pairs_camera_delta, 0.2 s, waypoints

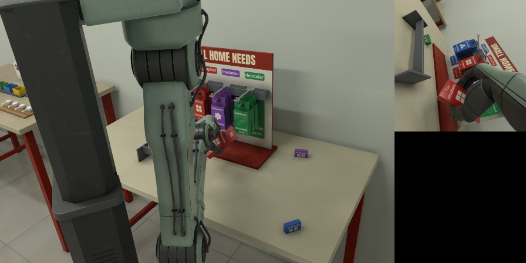R 67 41 1285, 51 46 73, -29 -71 65, 52, tips 20 20 149, 31 91 150, 9 92 150, -14 51 67. Base. Camera 1522, -9 -88 -47

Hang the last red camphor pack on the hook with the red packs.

position x=-33 y=-17 z=+11 rotation rx=+1.9 ry=-3.8 rz=-6.9 grip=-15 thumb thumb_x=+1 thumb_y=+15 thumb_z=-2 index index_x=+0 index_y=-8 index_z=-1 middle middle_x=+0 middle_y=-7 middle_z=-1 ring ring_x=+0 ring_y=-1 ring_z=+1 | base forward=+0 left=+0 turn_left=+0.0
